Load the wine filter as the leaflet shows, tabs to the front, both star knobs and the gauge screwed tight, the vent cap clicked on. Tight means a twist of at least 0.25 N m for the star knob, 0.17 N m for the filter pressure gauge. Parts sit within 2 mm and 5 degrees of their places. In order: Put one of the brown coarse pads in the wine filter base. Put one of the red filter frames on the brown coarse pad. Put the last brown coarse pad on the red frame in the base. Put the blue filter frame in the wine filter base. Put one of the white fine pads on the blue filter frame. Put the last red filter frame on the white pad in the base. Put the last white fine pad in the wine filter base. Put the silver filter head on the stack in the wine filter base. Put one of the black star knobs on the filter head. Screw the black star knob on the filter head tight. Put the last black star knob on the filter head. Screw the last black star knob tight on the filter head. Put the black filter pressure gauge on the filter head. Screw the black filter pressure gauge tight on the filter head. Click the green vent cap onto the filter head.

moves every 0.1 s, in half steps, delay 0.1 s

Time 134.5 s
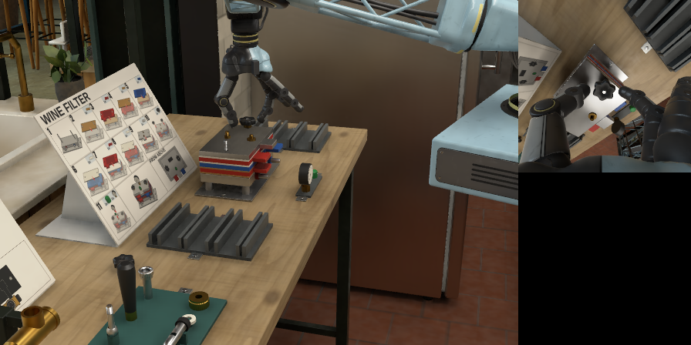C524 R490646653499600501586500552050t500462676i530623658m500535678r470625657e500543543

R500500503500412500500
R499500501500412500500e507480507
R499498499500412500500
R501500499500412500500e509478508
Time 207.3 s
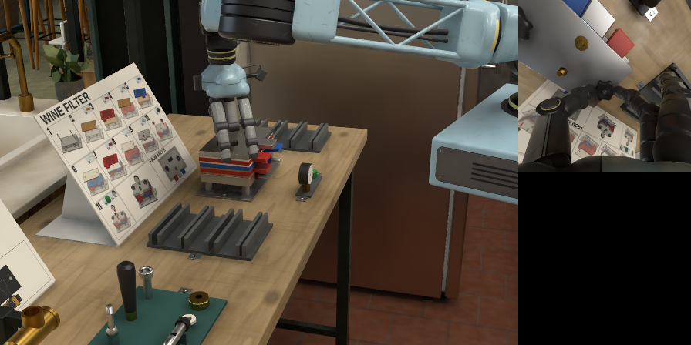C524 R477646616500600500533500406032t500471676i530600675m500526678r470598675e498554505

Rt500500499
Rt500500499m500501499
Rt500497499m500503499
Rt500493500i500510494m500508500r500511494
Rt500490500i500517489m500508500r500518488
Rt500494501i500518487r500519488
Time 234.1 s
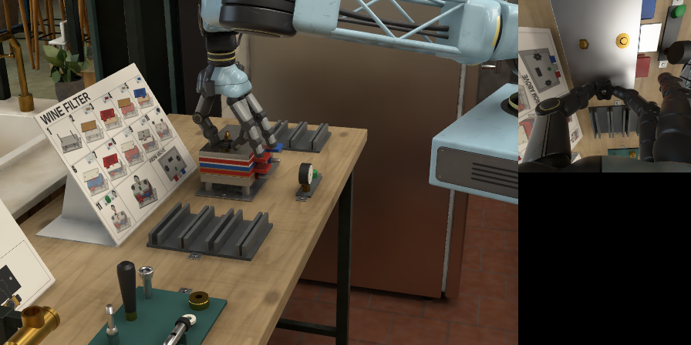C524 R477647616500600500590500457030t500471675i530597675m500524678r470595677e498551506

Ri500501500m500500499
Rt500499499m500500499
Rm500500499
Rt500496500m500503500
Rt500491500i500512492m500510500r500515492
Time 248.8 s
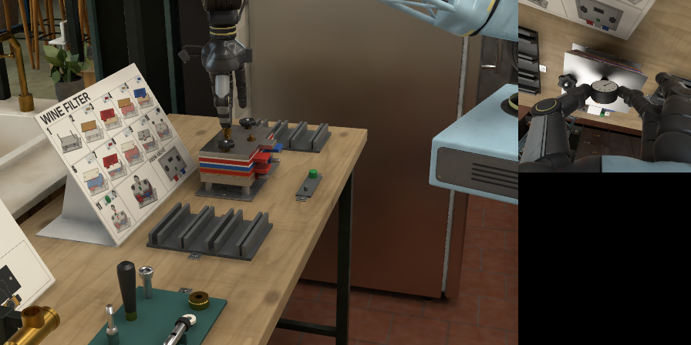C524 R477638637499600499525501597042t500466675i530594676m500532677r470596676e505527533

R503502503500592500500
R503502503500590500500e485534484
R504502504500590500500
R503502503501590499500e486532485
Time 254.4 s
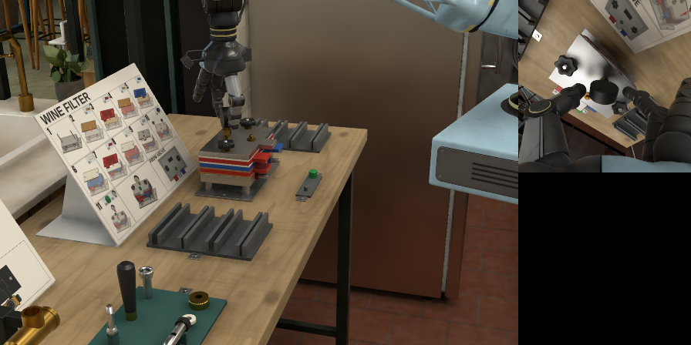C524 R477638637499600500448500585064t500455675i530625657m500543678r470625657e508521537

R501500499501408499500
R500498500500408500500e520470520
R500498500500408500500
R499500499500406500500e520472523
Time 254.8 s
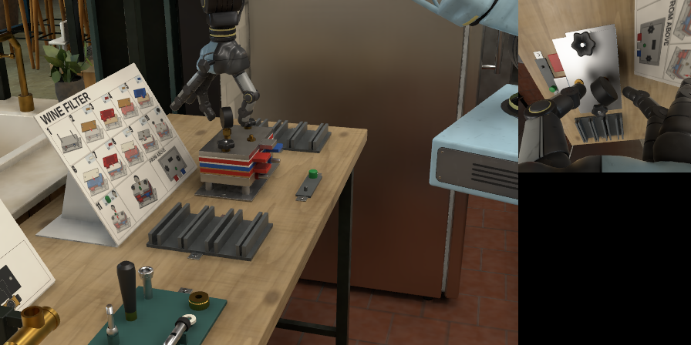C524 R477638637500600500407500536064t500455675i530625657m500543678r470625657e512515541

R500500500500404500500
R501500499500404500500e523470526
R500498500500404500500
R500498497500404500500e524472524
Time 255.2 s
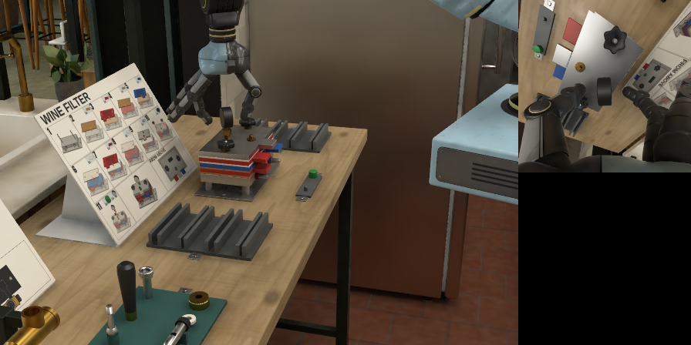C524 R477639637500600500405500469064t500455675i530625657m500543678r470625657e517508547

R500498500501404501500
R503500500500404500500e526476528
R501500501500402500500
R500500500500400500500e527478532
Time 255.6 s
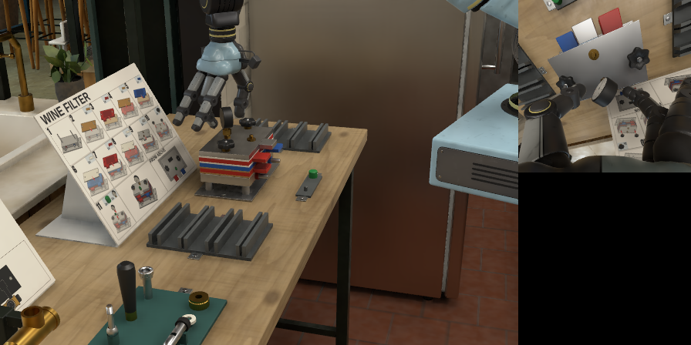C524 R478639637500600500447500415064t500455675i530625657m500543678r470625657e523503553

R500498500500400500500
R501500499500404500500
R503500500500414500500
R501500499500436500500e532480536
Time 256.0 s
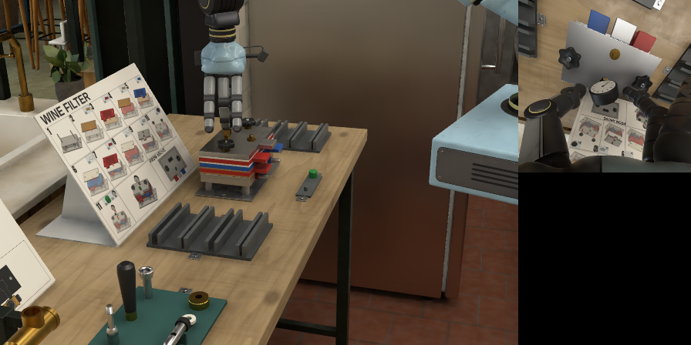C524 R478639637500600500512500401064t500455675i530625657m500543678r470625657e529499561

R500498500500468500500
hold
hold
R499500499
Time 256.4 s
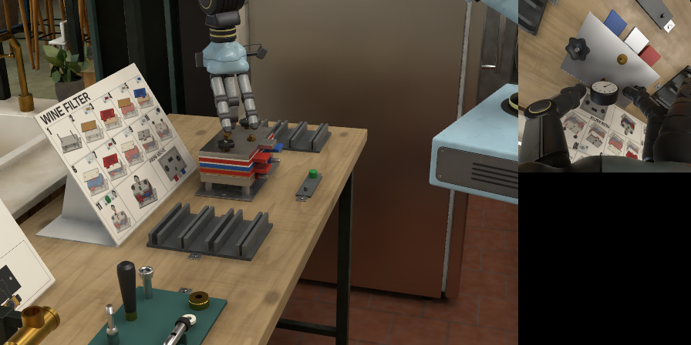C524 R478639637500600501526501404064t500455675i530625657m500543678r470625657e531497564

Rt500501500m500499500
Rt500505500m500495500
hold
hold
Rt500504500m500496500
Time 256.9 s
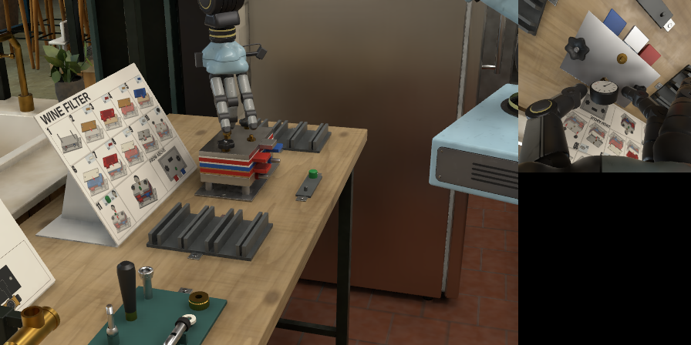C524 R478638637500600501526501403056t500459675i530625657m500539678r470625657e531497563

Rt500504500m500496500
Rt500504500m500496500
Rt500504500m500496500
Rt500504500m500496500
Rt500499500m500496500
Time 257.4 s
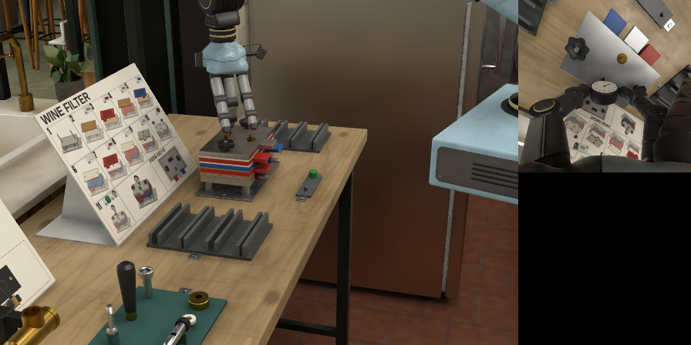C524 R478638637500600501526501403047t500463676i530625657m500534678r470625657e531497563

R500500500500502500500t500500501m500499500
R500500500500528500500t500511498i500498502m500484496r500497503
R500500500500558500500t500523493i500495504m500468488r500493506
R500500500500584500500t500532488i500492507m500455479r500493506e476514470
R500500500500596500500i500492506r500492506
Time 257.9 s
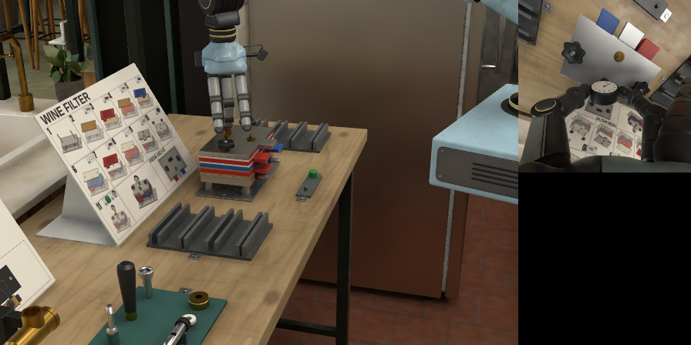C524 R478639637500600500500500400043t500465676i530621660m500531677r470621661e529499560

R500498500500602500500t500532488i500492506m500455479r500492506e469520462
R500498500500602500500i500492506r500492506
R500498500500602500500i500492505r500492505e469524462
R500498500500600500500i500492505r500492505
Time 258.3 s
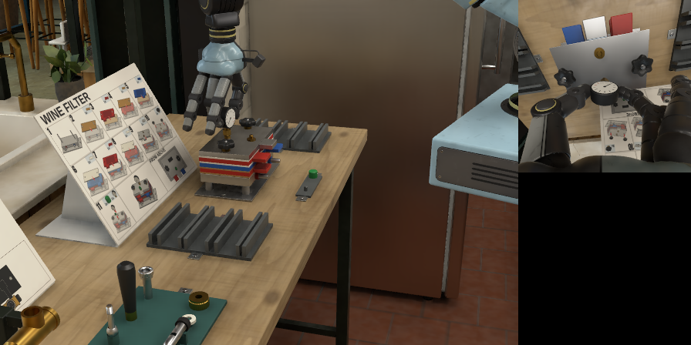C524 R477639637500600500434500425042t500466675i530612667m500531677r470612667e522503553

R499498501500598500500t500531489i500492505r500492505e471526463
R499498501500598500500i500492505r500492505
R500498503500598500500e472528465
R500498503500596500500
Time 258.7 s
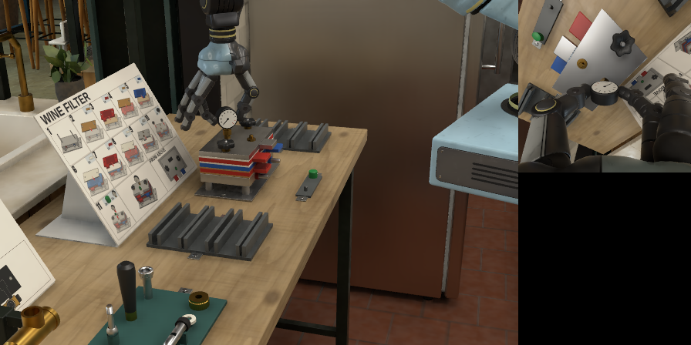C524 R477639637500600500401500486042t500466675i530603673m500531677r470602673e517509547

R500498503501596499500
R500498503500594500500e477530472
R500498503500594500500
R500498503500594500500
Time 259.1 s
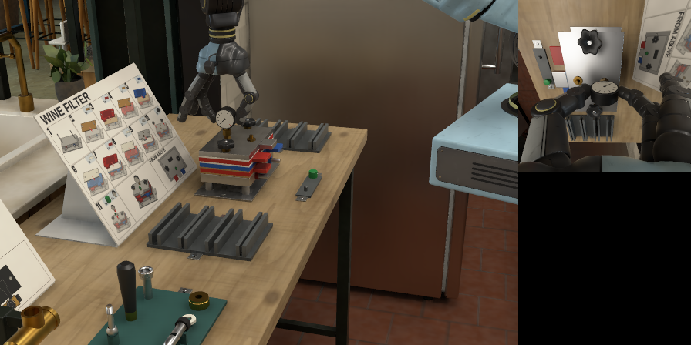C524 R477639637499600500414500551042t500466675i530600675m500531677r470600675e512515541

R502498504500594500500e479532476
R503498503500594500500
R503498503501594499500
R503498503500594500500e482532481
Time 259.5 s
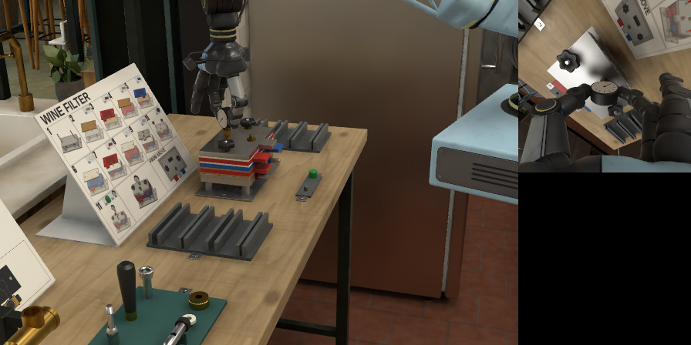C524 R477639637499600500464500593042t500466675i530600675m500531677r470600675e508521537

R503498503500592500500
R503498503500592500500e483532483
R503498503500590500500
R503498503500590500500e485532484
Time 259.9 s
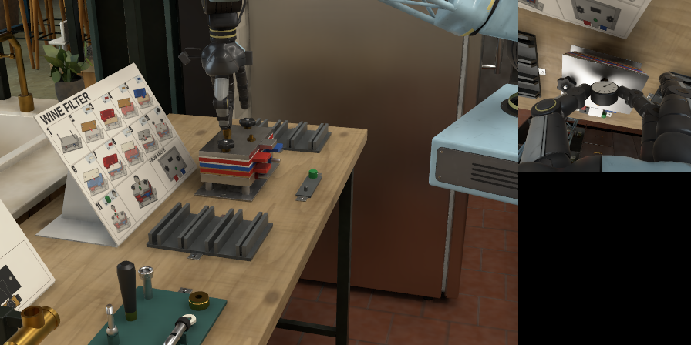C524 R477639637499600500529500596042t500465675i530600675m500531677r470600675e505528533

R503498503500590500500
R503498503500592500500e488530487
R503498503500592500500
R503498503500590500500e488530489
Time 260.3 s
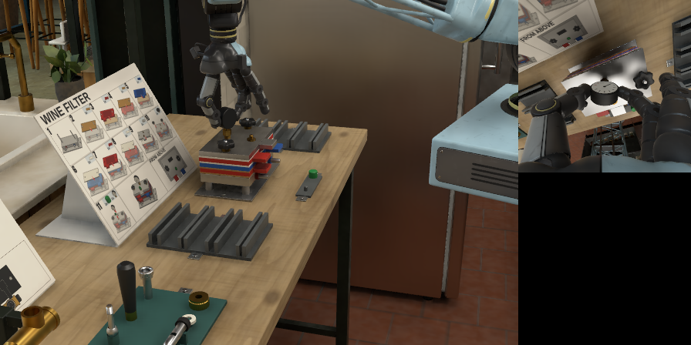C524 R477639637499600500580501559042t500466675i530600675m500531677r470600675e502534530

R504498501500590500500
R504498501500590500500e489528488
R504498501500590500500
R503498503500588500500e491528492
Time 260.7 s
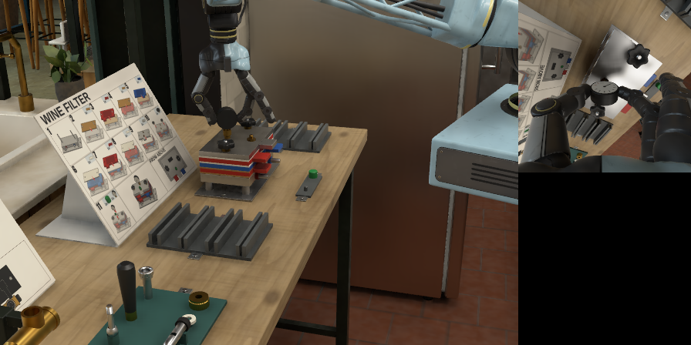C524 R477639637499600500600501500042t500466675i530600675m500531677r470600675e500539527

R503498503500588500500
R504498501500588500500e493526493
R504498501499588501500
R501498501500586500500e493526493
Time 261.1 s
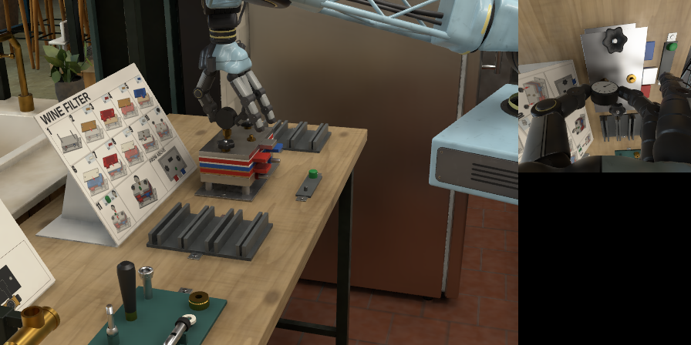C524 R477639636499600500581501441042t500466675i530600675m500531677r470600675e499544526

R501496501500584500500
R501496501500578500500e495518493
R503498503500552500500
R503496503500522500500
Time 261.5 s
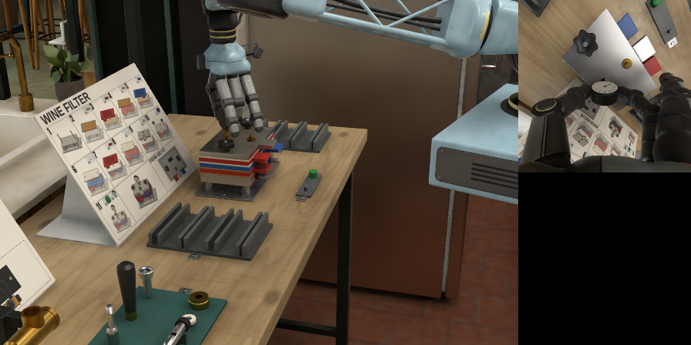C524 R477639636499600500536500407042t500466675i530600675m500531677r470600675e497548525

hold
hold
Rt500525492m500462485
Rt500510497m500485496
Rt500499500m500500501
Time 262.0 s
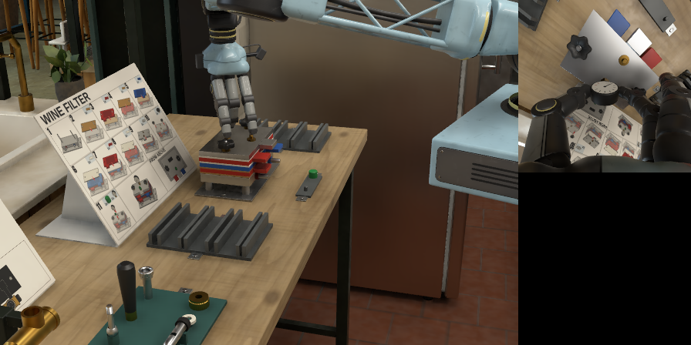C524 R477639636500600500532500405043t500466675i530600675m500532677r470600675e497548525

R503498500m500501500
R503498500t500499500
hold
Rt500498500m500501500
Rt500494500i500507496m500506500r500507496
Rt500490500i500514491m500509500r500514491
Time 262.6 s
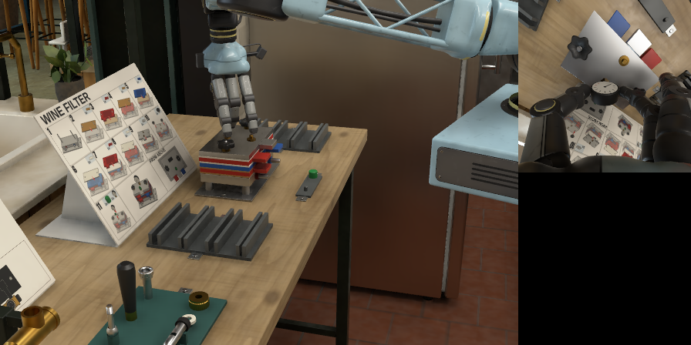C524 R478639637499600500532500405049t500463676i530600675m500535678r470600675e497548525

Rt500492500i500518487r500518487
Rt500496500i500517488m500504500r500517488
Ri500512491r500512491
R500500500500496500500i500507494r500508494
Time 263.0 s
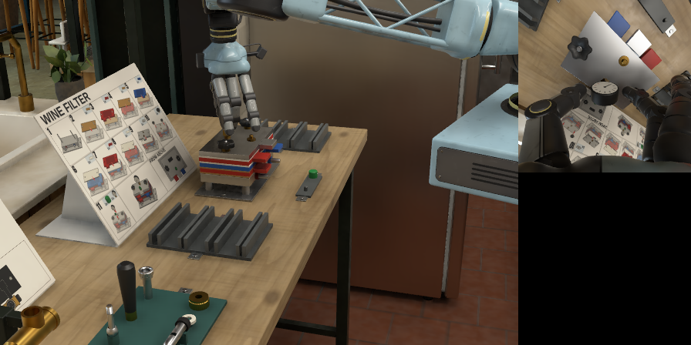C524 R478639637499600500532500405064t500455675i530619662m500542678r470619662e497548525

R500500500500474500500i500503497e501496499
R500500500500446500500
R501500501500424500500i500505496r500501499e504484504
R501498501500414500500i500505496
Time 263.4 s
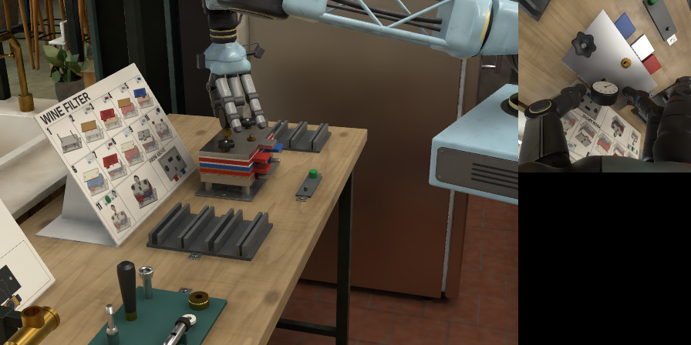C524 R478639636499600500555501416064t500455675i530620661m500542678r470624658e498546525

R501500501500412500500e506480505
R500498500500412500500
R500500500500412500500e506480505
R500498500500410500500r500502498
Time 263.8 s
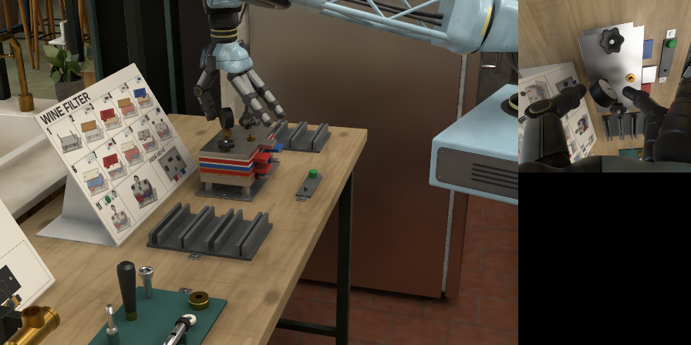C524 R478639637499600500594501465064t500455675i530624657m500542678r470623658e499541527

R501500501500410500500e507476507
R501500501500412500500
R500500500500412500500e509476508
R500498500500412500500
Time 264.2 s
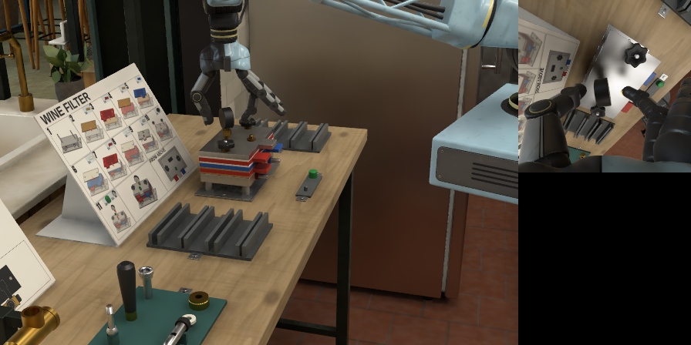C524 R478639637499600500596501527064t500455675i530625657m500542678r470623659e501536529

R500500500500412500500e510476509
R499498501500412500500
R500500500500412500500e511474512
R500498500500410500500
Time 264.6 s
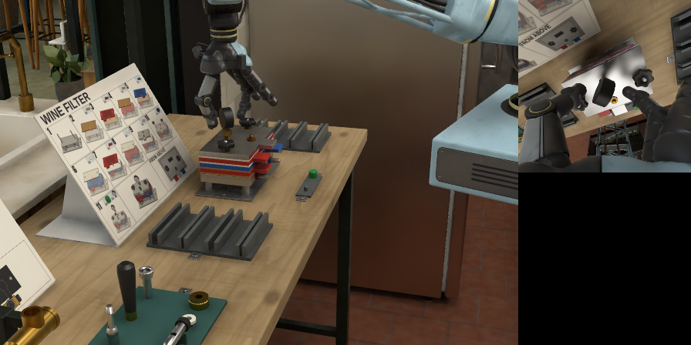C524 R478639637499600500562501579064t500455675i530625657m500542678r470623659e504530532

R501500501500410500500e512472513
R500500500500408500500
R499500499500408500500e515472513
R500498500500408500500
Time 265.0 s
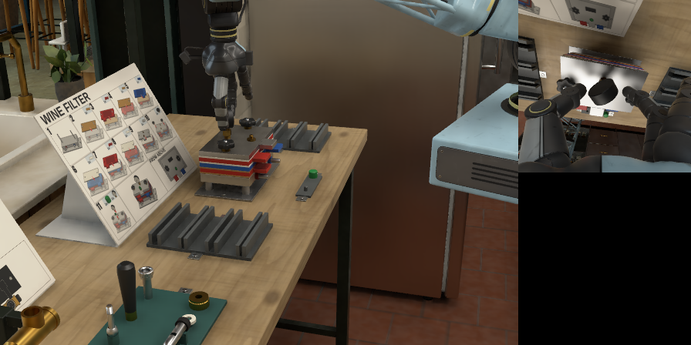C524 R478639637500600500501500600064t500455675i530625657m500542678r470623659e506524535

R500498500500408500500e517472517
R500498500500408500500
R500500500500408500500e518472519
R499500499500406500500
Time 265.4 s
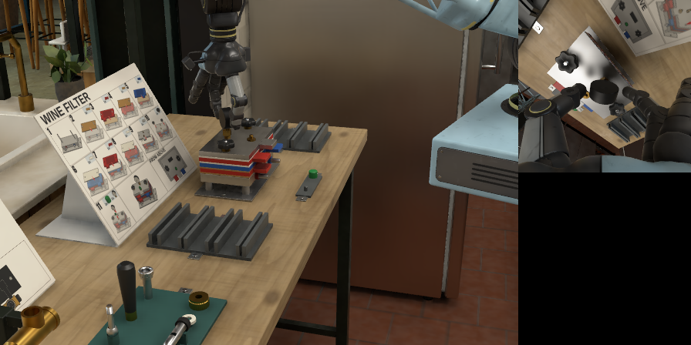C524 R478639637500600500440500580064t500455675i530625657m500542678r470623659e510518539

R499500499500404500500e520470520
R499498499500404500500
R500498500500404500500e521472524
R500498500500404500500
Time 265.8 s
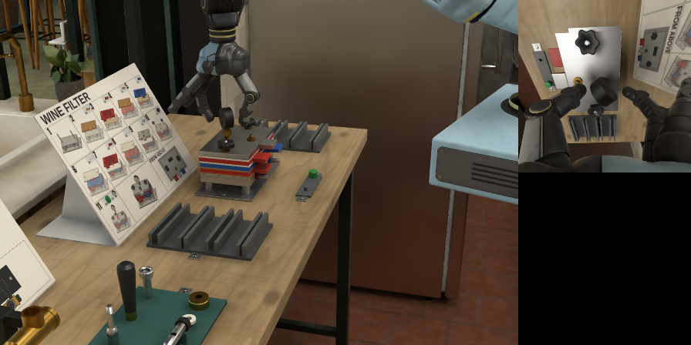C524 R477639637500600500403500524064t500455675i530625657m500542678r470623659e515511544

R501500499500404500500e523474526
R501500499500404500500
R501500499500404500500
R500498500500402500500e529472531
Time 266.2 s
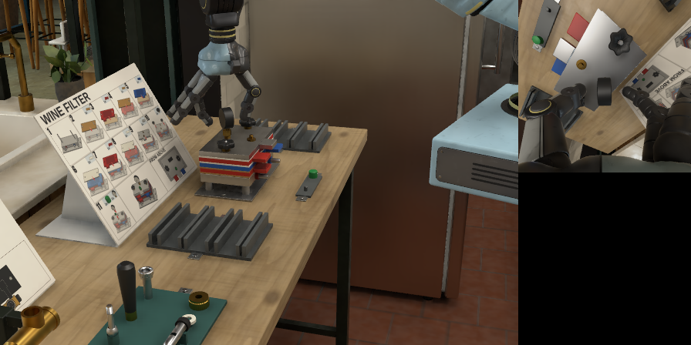C524 R477639637500600500410500457064t500455675i530625657m500542678r470623659e520506551

R500498500500400500500
R500500500500400500500e527478530
R501500499500400500500
R501500499500400500500e530478532
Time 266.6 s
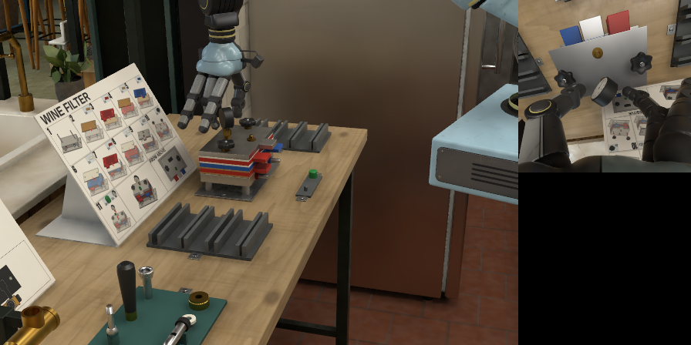C524 R477639637500600500459500409064t500455675i530625657m500542678r470623659e526501557

R500498500500404500500
R501500501500414500500
R500498500499432501500e534482541
R501500499499464501500
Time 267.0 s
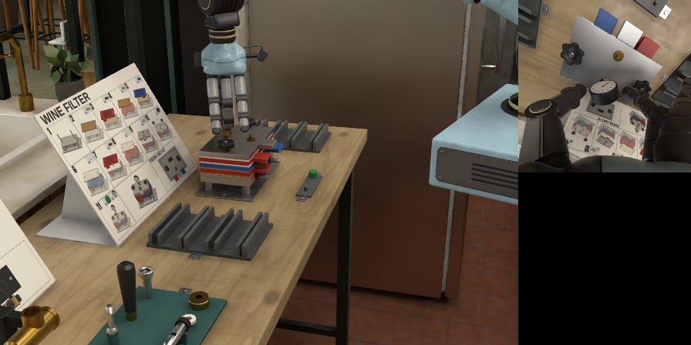C524 R478639637500600501523501403064t500455675i530625657m500542678r470623659e532497565

hold
hold
hold
R501498501
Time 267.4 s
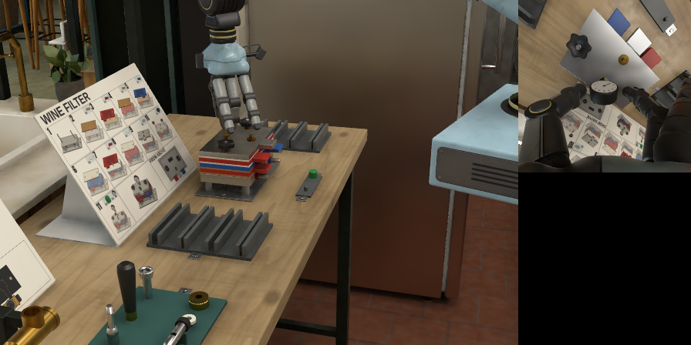C524 R477639636499600500533500405064t500455675i530625657m500542678r470623659e533497566

hold
Rt500503500m500497500r500502498
Rt500505500m500495500
hold
